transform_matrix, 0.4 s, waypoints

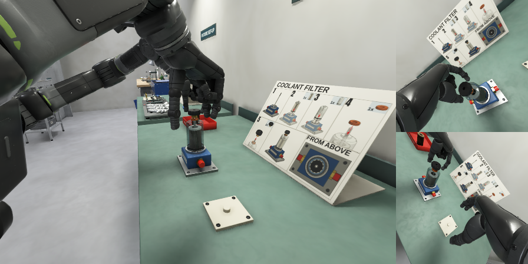R 540 -153 1089, 0 0 -100, 86 50 0, 83, tips 15 -3 125, 24 96 126, 6 96 125, -10 40 66, -21 39 60. L 607 91 1052, 0 0 -100, -100 0 0, 15, tips -5 -26 125, 36 -67 126, 6 -44 70, -10 -42 62, -22 -41 56. Camera 440 -517 1183, 27 91 -32, 96 -29 -3
right matrix: -0.504 0.864 0.001 0.540 0.864 0.504 0.004 -0.153 0.003 0.003 -1.000 1.089; gripper: 0.083; thumb: 0.015 -0.003 0.125; index: 0.024 0.096 0.126; middle: 0.006 0.096 0.125; ring: -0.010 0.040 0.066; little: -0.021 0.039 0.060
left matrix: 0.001 -1.000 -0.002 0.607 -1.000 -0.001 0.002 0.091 -0.002 0.002 -1.000 1.052; gripper: 0.015; thumb: -0.005 -0.026 0.125; index: 0.036 -0.067 0.126; middle: 0.006 -0.044 0.070; ring: -0.010 -0.042 0.062; little: -0.022 -0.041 0.056

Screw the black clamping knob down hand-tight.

right matrix: -0.504 0.864 0.002 0.540 0.864 0.504 0.003 -0.153 0.002 0.003 -1.000 1.089; gripper: 0.084; thumb: 0.016 -0.002 0.125; ring: -0.010 0.040 0.065; little: -0.021 0.039 0.059
left matrix: 0.000 -1.000 0.000 0.607 -1.000 0.000 0.000 0.091 0.000 0.000 -1.000 1.052; gripper: 0.028; thumb: 0.018 -0.019 0.124; index: 0.014 -0.074 0.125; ring: -0.010 -0.042 0.061
